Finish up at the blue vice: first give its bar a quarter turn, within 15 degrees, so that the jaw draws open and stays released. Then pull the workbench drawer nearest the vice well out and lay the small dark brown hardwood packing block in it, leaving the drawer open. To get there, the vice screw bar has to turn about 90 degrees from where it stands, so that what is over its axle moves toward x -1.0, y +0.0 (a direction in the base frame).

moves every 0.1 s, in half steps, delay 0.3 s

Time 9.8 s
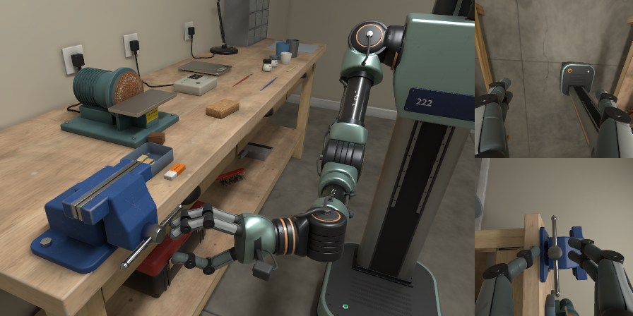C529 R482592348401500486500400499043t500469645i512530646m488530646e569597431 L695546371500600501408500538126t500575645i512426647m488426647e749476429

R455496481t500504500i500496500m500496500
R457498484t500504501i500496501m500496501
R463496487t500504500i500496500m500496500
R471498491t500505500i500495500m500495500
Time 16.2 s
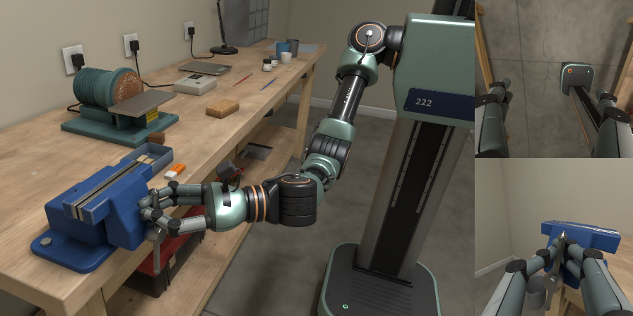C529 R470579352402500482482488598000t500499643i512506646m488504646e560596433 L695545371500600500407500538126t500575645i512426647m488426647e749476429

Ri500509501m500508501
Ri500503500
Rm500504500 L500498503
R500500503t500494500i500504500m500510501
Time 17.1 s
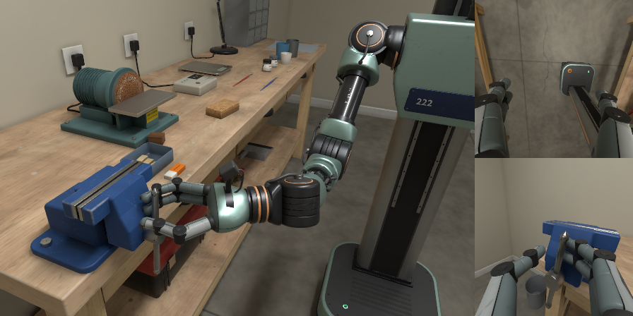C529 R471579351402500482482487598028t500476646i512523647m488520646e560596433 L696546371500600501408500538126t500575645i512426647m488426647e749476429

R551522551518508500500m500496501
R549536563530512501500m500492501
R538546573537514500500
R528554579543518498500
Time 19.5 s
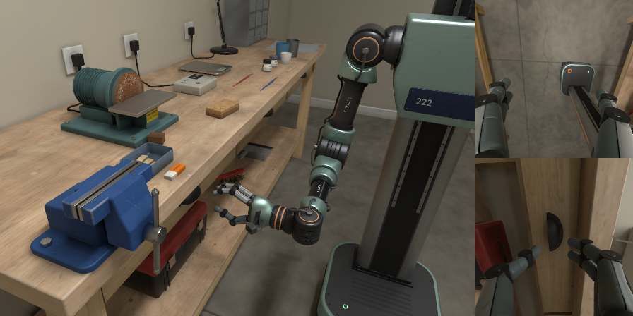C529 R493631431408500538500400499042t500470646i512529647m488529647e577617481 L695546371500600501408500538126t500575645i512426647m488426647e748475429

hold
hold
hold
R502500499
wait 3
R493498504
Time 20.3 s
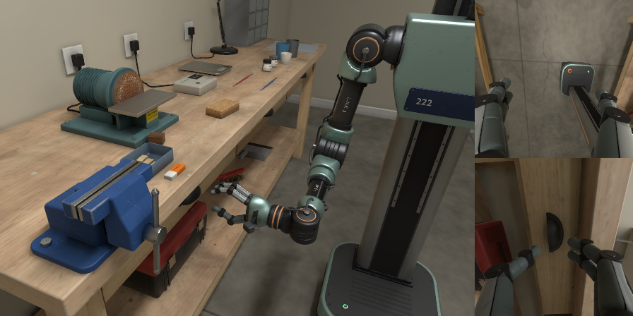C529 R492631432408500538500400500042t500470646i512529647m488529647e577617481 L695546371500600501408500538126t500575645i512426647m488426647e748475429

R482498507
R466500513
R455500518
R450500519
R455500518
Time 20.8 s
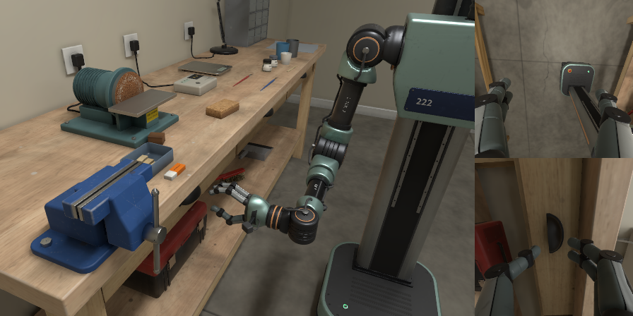C529 R490632432408500538500400500042t500470646i512529647m488529647e575617481 L695546371500600501408500538126t500575645i512426647m488426647e748475429

R462500517
R470498515
R481498511
R490498506t500505500i500495500m500495500
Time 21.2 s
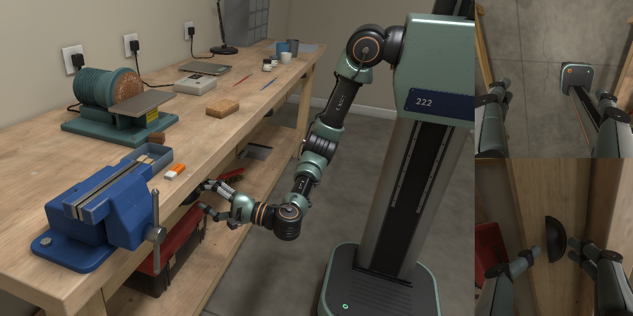C529 R481632435408500538500400500042t500470646i512529647m488529647e568615483 L695546371500600501408500538126t500575645i512426647m488426647e748475429

R495500504t500506500m500494500
Rt500506500i500495500m500494500
Rt500506500i500495500m500494500
Rt500506500i500495500m500494500
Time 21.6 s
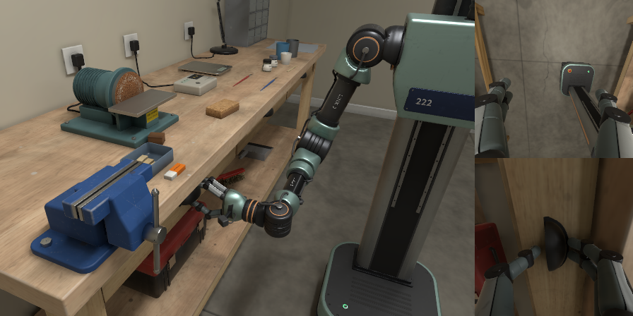C529 R476632437408500538500400500040t500471646i512529647m488529647e564614485 L695546371500600501408500538126t500575645i512426647m488426647e748475429

Rt500506500i500494500m500499500
Rt500506500i500499500
Rt500506499m500500499
Rt500506500
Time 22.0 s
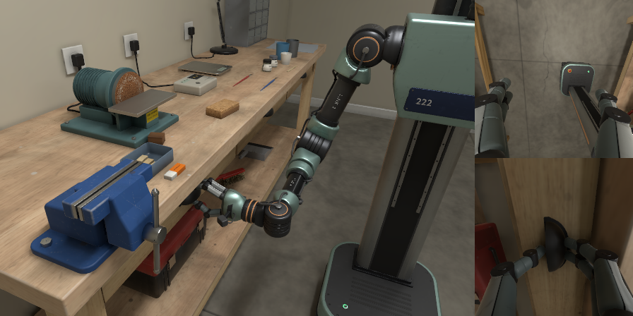C529 R476632437408500538500400500026t500479646i512523647m488522647e564614485 L695546371500600501408500538126t500575645i512426647m488426647e748475429

Rt500505500i500500499
Rt500503499i500495499m500496499
R507498499t500510495i500488497m500489497
R516498494t500517491i500482494m500483494
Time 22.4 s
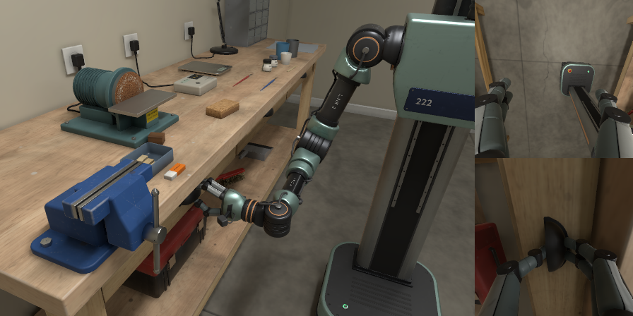C529 R476632438408500538500400500019t500486646i512523647m488523647e564614485 L695546371500600501408500538126t500575645i512426647m488426647e748475429

R531498490t500519489i500482493m500482493
R548498482t500520490i500481493m500482494
R567498474t500519490
R583498468t500518491
R591498465499502498500m500483494
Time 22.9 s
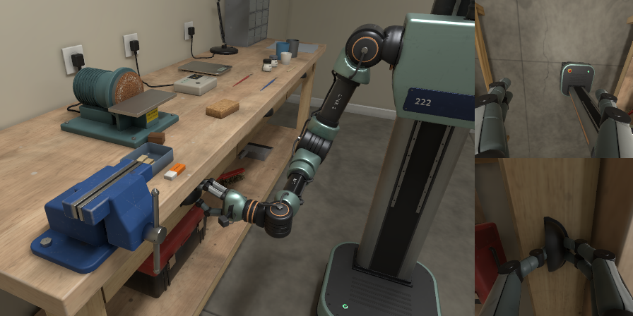C529 R477632437408500538500400500015t500488645i512521647m488521646e565615484 L695545371500600500408500538126t500575645i512426647m488426647e748475429

R591498465499506498500
R588498464499508498500
R582498467500508500500
R572498470499508498500
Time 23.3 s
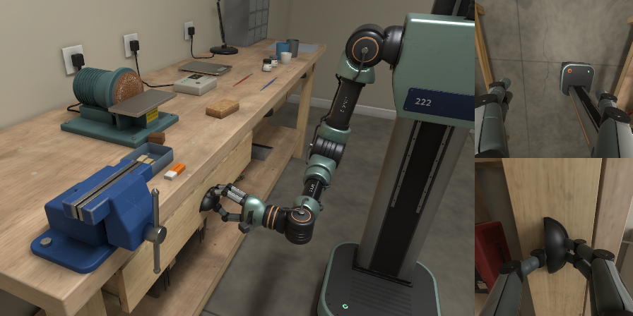C529 R491632431408500539500400500011t500490644i512519646m488519646e576617480 L695545371500600500407500538126t500575645i512426647m488426647e748476429

R559498476499508498500
R541498483499506498500
R528498489t500513494i500489497m500488496
R516498494497504497500t500505498i500496499m500496499
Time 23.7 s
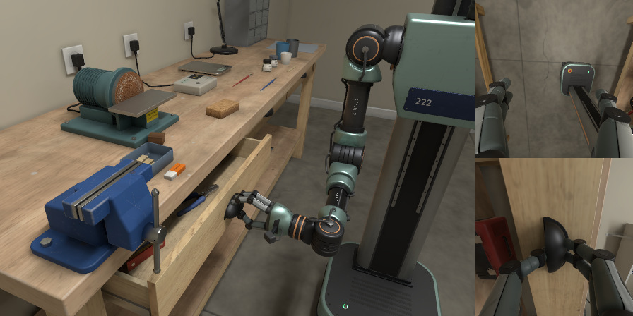C529 R506632425410499543501400499011t500490644i512518646m488519646e588617472 L695545371500600500408500538126t500575645i512426647m488426647e748475429

Rt500499500i500501500m500501500
R507498496t500498500i500502500m500502500
Rt500497499i500503500m500503499
Rt500497499i500503500m500503499
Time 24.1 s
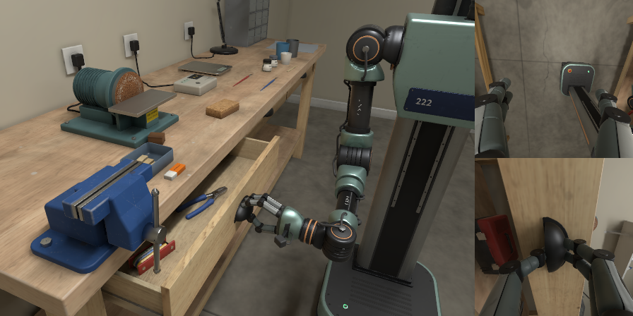C529 R512632423411499545501400500012t500489645i512518646m488519647e592617469 L695545371500600500408500538126t500575645i512426647m488426647e748475429

R503498500500500500500t500488500i500507500m500506499
Rt500486500i500508500m500506499
R501500502t500490501i500505500 L500498503
Rt500497500i500499500m500499500
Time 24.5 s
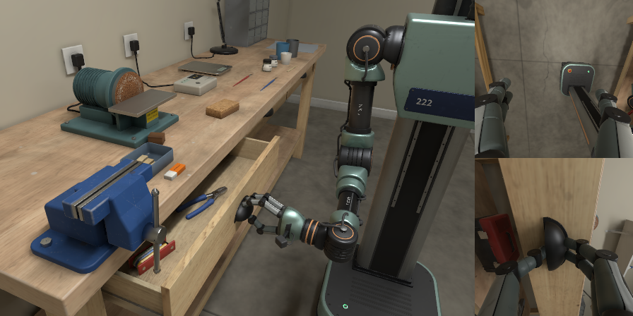C529 R512632422411500546500400500022t500485645i512523646m488524647e592617468 L695546371500600501408500538126t500575645i512426647m488426647e748475429

Ri500496500m500496500
hold
Rt500501500
hold
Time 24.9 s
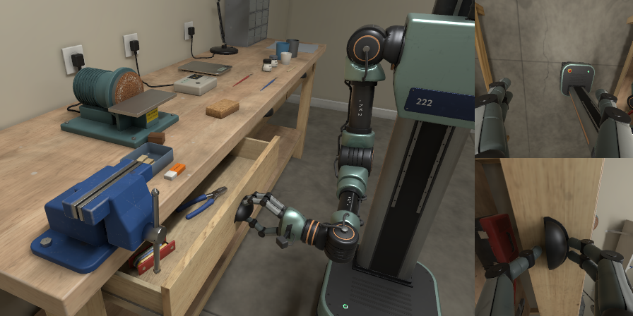C529 R513632422411500546500400500039t500472645i512529646m488529646e592617468 L695546371500600501408500538126t500575645i512426647m488426647e748475429

Rt500498500i500502500m500502500
R503498500497502497500
R509498498494506490500t500495500i500505500m500505500
R516496494489510481500t500494500i500506500m500506500
R519496492484510472500
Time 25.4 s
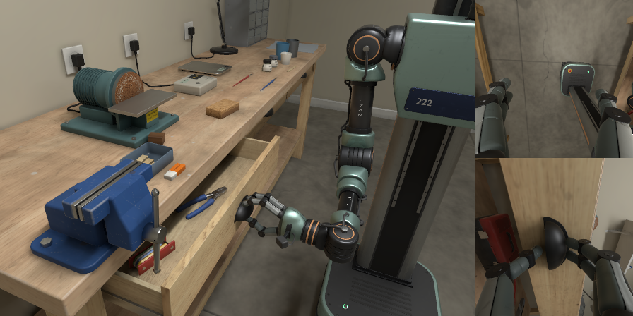C529 R513632422411500546500400500037t500473645i512526646m488527646e592617468 L695546371500600501408500538126t500575645i512426647m488426647e748475429

R518494493479510463500
R515492495477508461500
R511494498481506469500i500501500
R507498499487504479500
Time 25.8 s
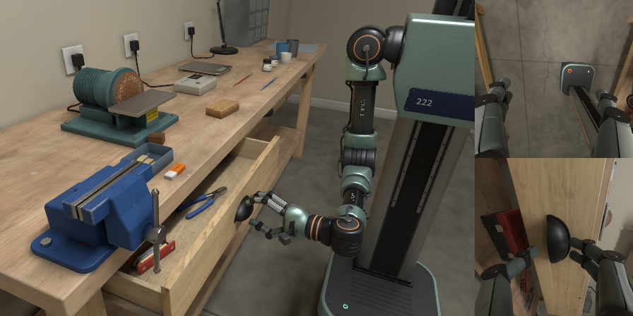C529 R516632421416518551485402510048t500467645i512532646m488532646e594616466 L695546371500600501408500538126t500575645i512426647m488426647e748476429

hold
hold
hold
Ri500498500
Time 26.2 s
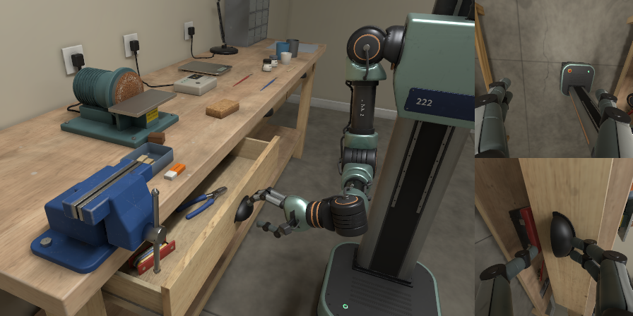C529 R518632420423540550466408522050t500466645i512534646m488533646e593616464 L695546371500600501408500538126t500575645i512426647m488426647e748476429

hold
hold
Ri500498500
hold
Ri500497500
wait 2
R498496504 L500494503
R498486504e497486500 L500484503e500486500
R498472501e497470500 L500470503e502472499
R498458501i500499500e499458498 L500458503e499458498
R500446503i500501500e500456497 L500448503e494450505
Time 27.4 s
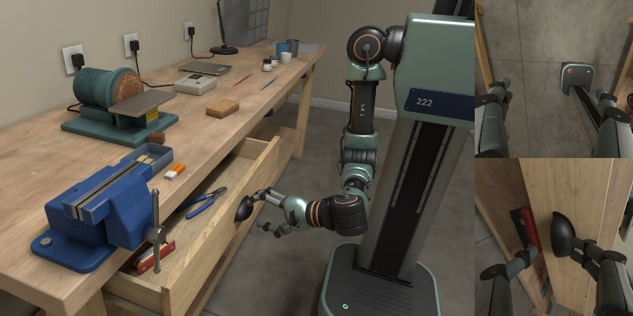C529 R518631420423540550466408522049t500466645i512533647m488533646e593616464 L696545371500600501408500538126t500575645i512426647m488426647e748475429

R500444503e500456497 L500444503e492450506
R501450502e500456497 L498448504e495452504
R500456500i500501500e499456498 L498456504e499456498
R498460501e499458498 L498458501e500458497
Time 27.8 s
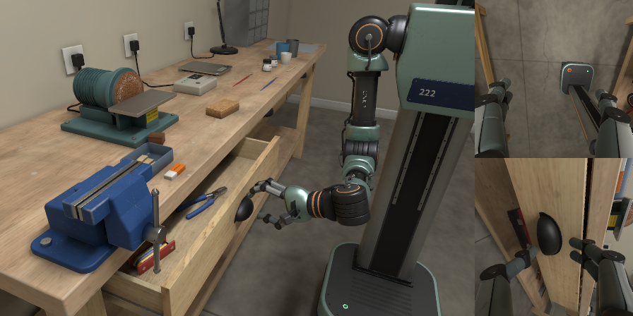C529 R518623420423540550466408522049t500466645i512531647m488533646e593609464 L696537371500600501408500538126t500575645i512426647m488426647e748468430

R498458501e497458500 L498458501e500458497
R500456503e499458498 L500456503e499458498
R500456503e499458498 L500456503e500458500
R500458503e499458498 L500456503e500458500
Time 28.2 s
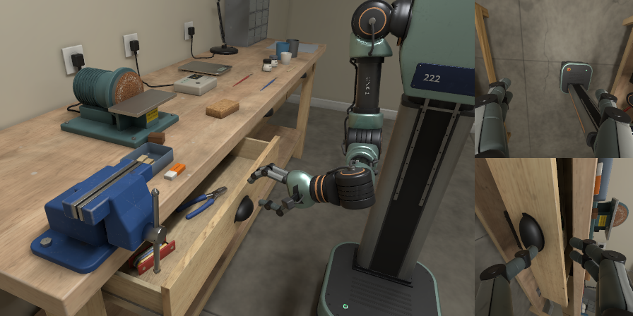C529 R518613420423540550466408522049t500466645i512533647m488533646e593599463 L695527371500600500408500538126t500575645i512426647m488426647e747458430

R500460503e499458498 L500458503e500458497
R500462503e498458501 L500462503e503460495
R500472503e498460501 L500472503e508466491
R500486503 L498486504
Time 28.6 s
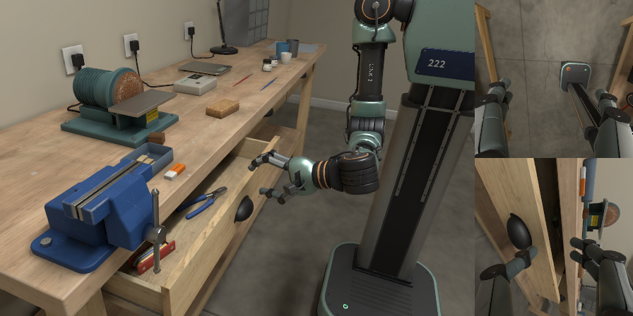C529 R518605420424540550466408522049t500466645i512533647m488533646e593591463 L695519371500600500408500538126t500575645i512426647m488426647e747450430

hold
L500498503
R498498501
hold
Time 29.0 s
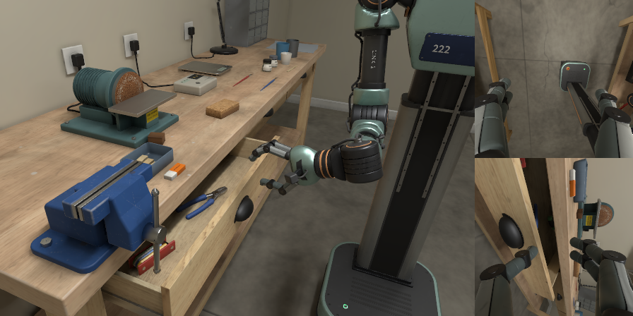C529 R518599420423540550466408522049t500466645i512533647m488533646e593583464 L695513371500600501408500538126t500575645i512426647m488426647e749443429

R500498503499500498500
R497500503495498494500t500503500i500497500m500498500
R494502505490494488500t500501500i500499500m500499500
R485506510482490476500t500503500i500497500m500498500
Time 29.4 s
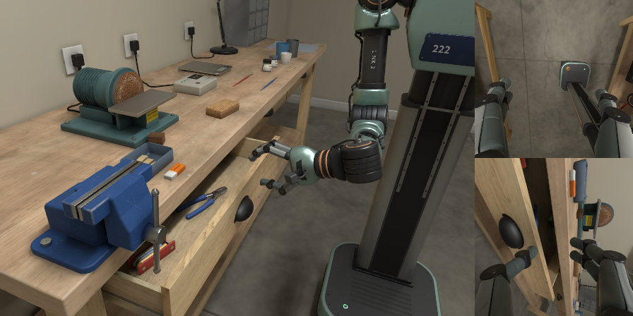C529 R518599420424540550466408522049t500466645i512533647m488533646e593584464 L695513371500600501408500538126t500575645i512426647m488426647e748443429

R480512514474484467500t500499500i500501500m500500501
R475512514469482464500i500501500
R475512514469482464500
R478512511472482464500
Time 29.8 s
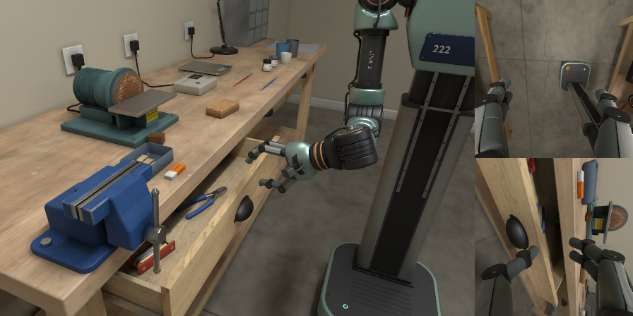C529 R516601421427554542454416528046t500468645i512531647m488532646e591584467 L696513371500600501408500538126t500575645i512426647m488426647e748443429

R479516510474484464500m500500499
R482520510476486465500t500503500i500497500m500497499
R481530511477490464500m500496499
R481540511480494462500i500497500m500497500
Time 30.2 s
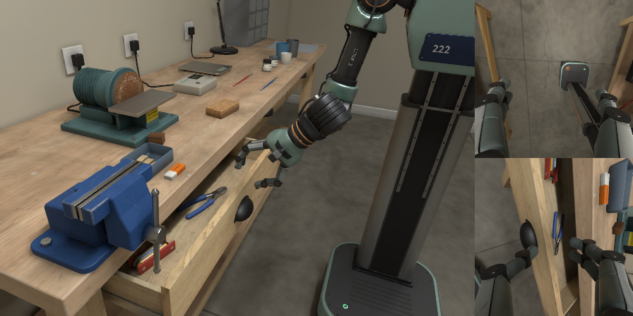C529 R512604423440578519431438537048t500467645i512532647m488532647e572584482 L695513371500600501408500538126t500575645i512426647m488426647e748443429

R482546510486498468500t500504500i500495500m500496500
R487546509489500478500t500504500i500495500m500496500
R491538505494502487500t500504500m500496500
R497524503m500498500
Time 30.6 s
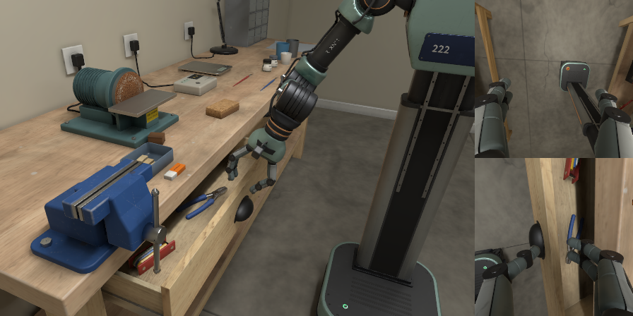C529 R508611424460592503416462539042t500470645i512529647m488529646e547573498 L695513371500600501408500538126t500575645i512426647m488426647e748443429

R500510500t500507499i500495499m500495499
Rt500504500i500495500m500496500
Rt500504500m500496500
R500498503t500503501i500496501m500497501
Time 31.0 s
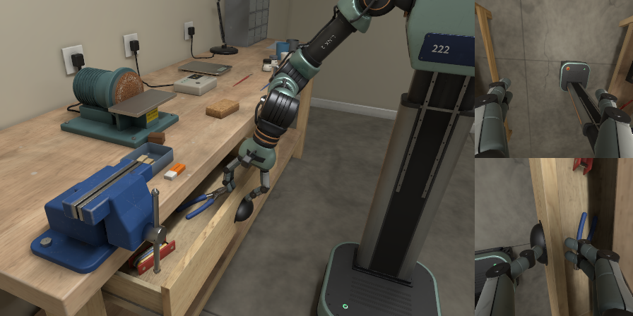C529 R507619425467595500414470541033t500474645i512525647m488525646e542568502 L695513371500600501408500538126t500575645i512426647m488426647e748443429

Rt500503500i500496500m500496500
Rt500504500i500495500m500496500
Rt500504500i500494500m500495500
Rt500504500i500499500m500496500
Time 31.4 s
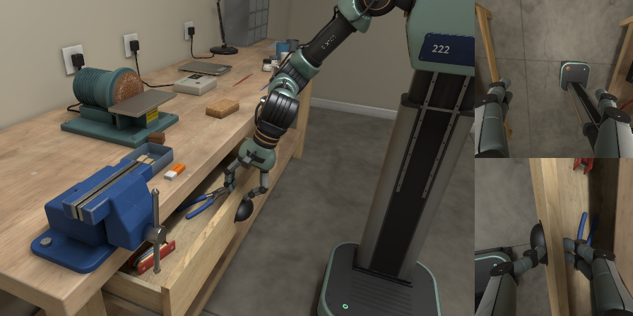C529 R506619425467594500414470541023t500479645i512519647m488520646e542568503 L695513371500600501408500538126t500575645i512426647m488426647e748443429

Rt500504500m500501500
Rt500503499i500495498m500497499
Rt500508496i500490496m500492497
Rt500513494i500486495m500487495
R507498499i500486495
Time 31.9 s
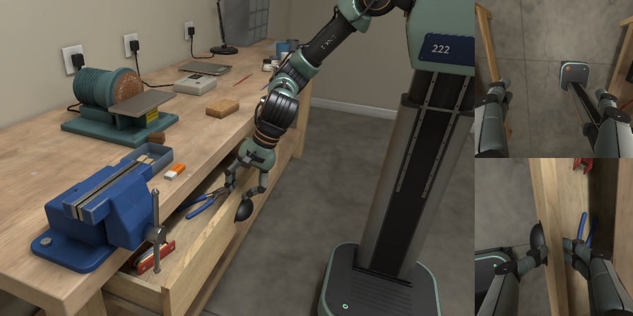C529 R506619425467595500414470541017t500484645i512517647m488518647e542568503 L695513371500600501408500538126t500575645i512426647m488426647e748443429

R517498496
R535496489
R554496480t500510496i500485494m500486495
R576498472t500507497i500482493m500483494
R592498466i500481493
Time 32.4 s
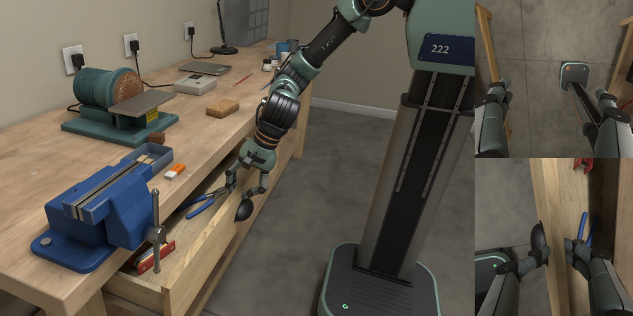C529 R507619425467594500414470541013t500487644i512518647m488518647e543569502 L695513371500600500408500538126t500575645i512426647m488426647e748443429

R599496462t500506498 L507500499
R599496462
R588498467
R573498472t500507497i500482493
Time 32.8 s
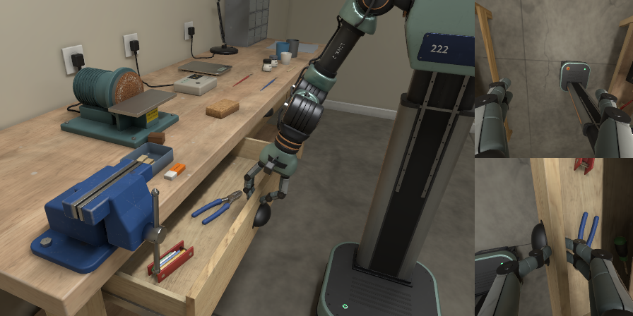C529 R521619419467594500414470541013t500489643i512519648m488519647e557578496 L695513371500600500408500538126t500575645i512426647m488426647e748443429

R553498479
R535498486t500506497i500485494m500487495
R520498493t500503499i500494498m500495498
Rt500499500i500501500m500501500
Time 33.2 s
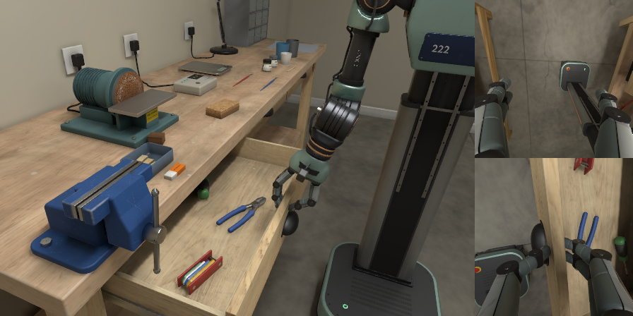C529 R536619413467594500414470541013t500488644i512518647m488518647e581585485 L695513371500600500408500538126t500575645i512426647m488426647e748443430

Rt500498500i500502500m500502500
Rt500497501i500502500m500502500 L504500502
Rt500496500i500502499m500502499
Rt500490501i500505499m500506499
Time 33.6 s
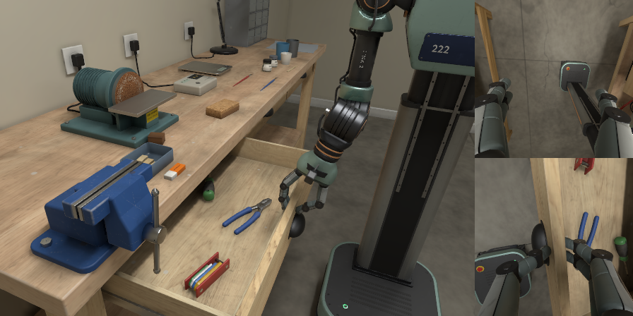C529 R539619412467594500414470541016t500487644i512520648m488521647e587586482 L695513371500600500408500538126t500575645i512426647m488426647e748443430

Rt500490501i500504498
hold
Rt500496501i500500499m500499500
Ri500499500
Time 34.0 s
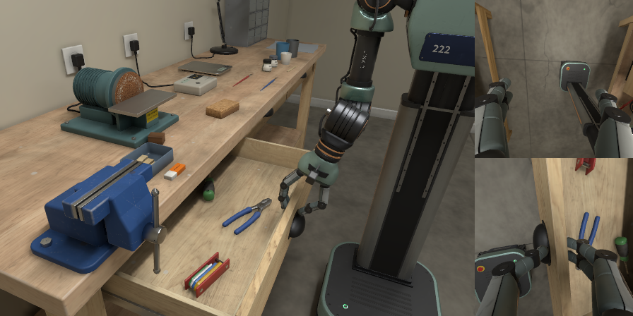C529 R540619411467594500414470541028t500480644i512525647m488526647e587586482 L696513371500600501408500538126t500575645i512426647m488426647e748443429

Rm500497500
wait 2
R500496503 L500496503
R500490503e501490502 L500488503e500490500
R498478501e501476502 L500476503e502478499
R498464501e501464502 L500464503e502464499
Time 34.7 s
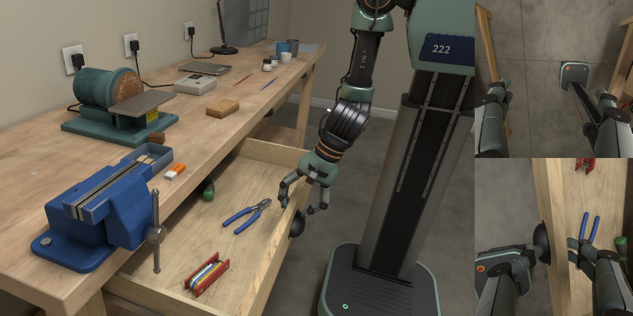C529 R540619411467594500414470541033t500474646i512525646m488525647e587586482 L695513371500600501408500538126t500575645i512426647m488426647e748443429

R501454502e502458499 L500454503e498456501
R501444502e500456497 L500444503e492450506
R498446501e500456497 L498444504e492450506
R498452501e500458500 L498452504e497454503
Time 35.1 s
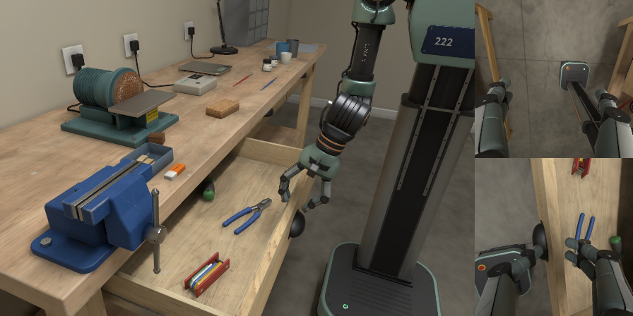C529 R540613411467594500414470541033t500474646i512525646m488525647e587581482 L695508371500600501408500538126t500575645i512426647m488426647e748439429

R500456503e500458500 L500456503e500458500
R500456503e501458502 L500458503e500458500
R500456503e501458502 L500456503e500458500
R498458501e501456502 L500456503e502458499
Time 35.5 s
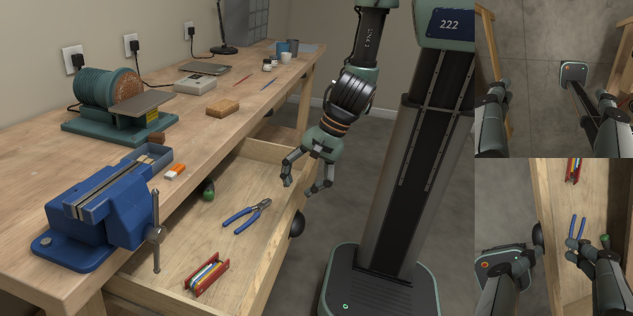C529 R540603411467594500414470541033t500474646i512525646m488525647e587572482 L695497371500600500408500538126t500575645i512426647m488426647e747429431

R500460503e501458502 L500458503e503460497
R500456503e502458499 L500454503e500456500
R501456502e502458499 L500456503e500458500
R500456500e502456499 L500456503e500456500
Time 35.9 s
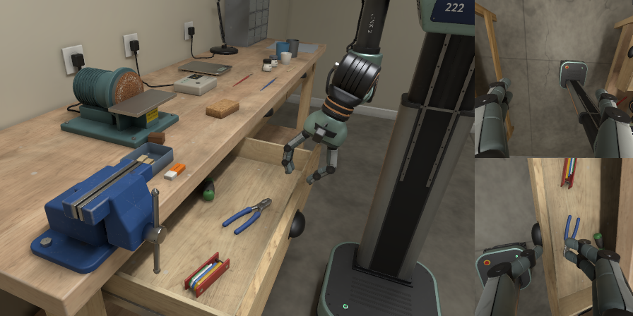C529 R540594411467594500414470541033t500474646i512525646m488525647e587563482 L695488371500600500408500538126t500575645i512426647m488426647e747420430

R498456501e501456502 L498458504e502458499
R500456503e501456502 L498456504e500456500
R500460503e503456503 L501458504e503460497
R500468503e504458505 L501468504e509466492
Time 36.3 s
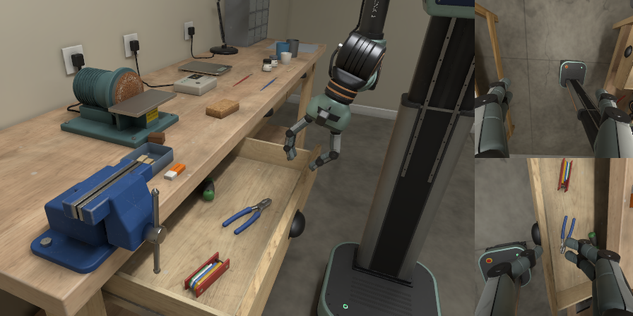C529 R540585411467594500414470541033t500474646i512525646m488525647e587554482 L695479371500600500408500538126t500575645i512426647m488426647e747411430

R500482503e503474503 L500482503e506480492
hold
hold
hold
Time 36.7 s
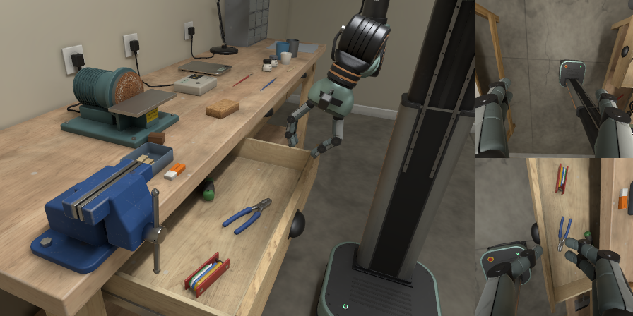C529 R540578411467594500414470541033t500474646i512525646m488525647e587545482 L695472371500600501408500538126t500575645i512426647m488426647e748403430

hold
hold
R491500508503494500500
R479500513507486502500t500495500i500504500m500504500
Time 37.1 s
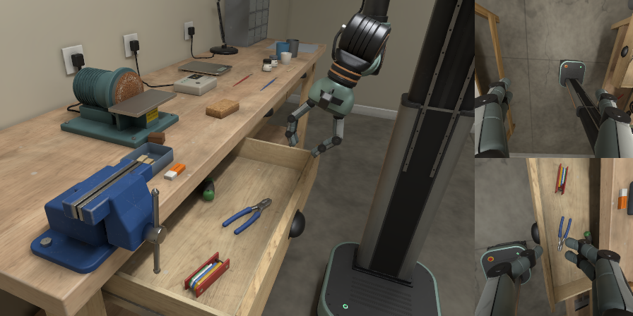C529 R540578411467594500414470541033t500474646i512525646m488525647e588544482 L695472371500600501408500538126t500575645i512426647m488426647e748402429

R457504521511474504500t500489500i500510500m500510500
R440506528515464503500 L498498504
R423506537521456503500t500494500
R416506540524450503500
